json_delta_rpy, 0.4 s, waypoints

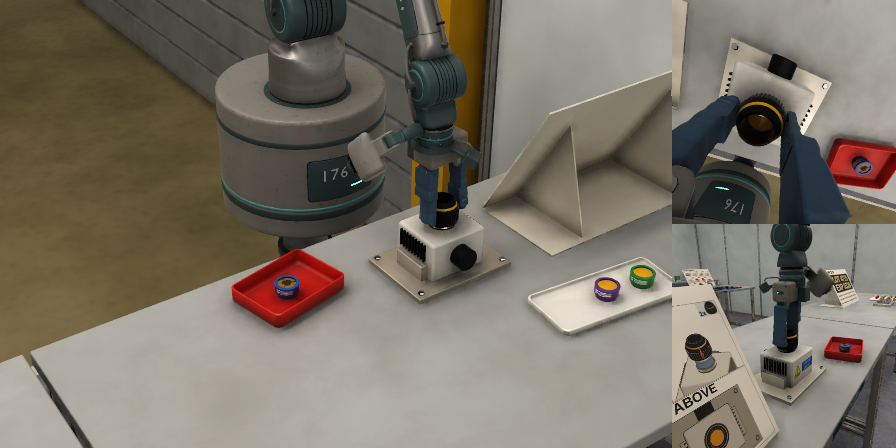R 487 -16 113, 0 0 -100, 16 -99 0, 54. Base. Camera 1738 -910 1082, -73 42 -54, 50 86 -1

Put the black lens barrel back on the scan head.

{"arm": {"position": {"x": -0.6, "y": -2.7, "z": -2.2}, "rotation": {"roll": 0.0, "pitch": 0.2, "yaw": 0.5}, "grip": 0.76}, "base": {"forward": -0.1, "left": 0.1, "turn_left": 0.0}}
